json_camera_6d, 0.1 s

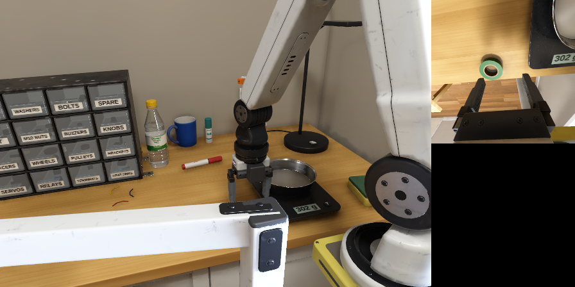R 73 110 629, 1 91 42, 97 -11 21, 67. Camera 455, -4 -91 -42
{"arm": {"position": [0.073, 0.110, 0.629], "rotation": [-0.241, -0.404, 0.882, 0.970, -0.112, 0.214], "gripper": 0.067}}

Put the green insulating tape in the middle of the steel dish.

{"arm": {"position": [0.055, 0.139, 0.623], "rotation": [-0.241, -0.397, 0.886, 0.970, -0.128, 0.206], "gripper": 0.067}}
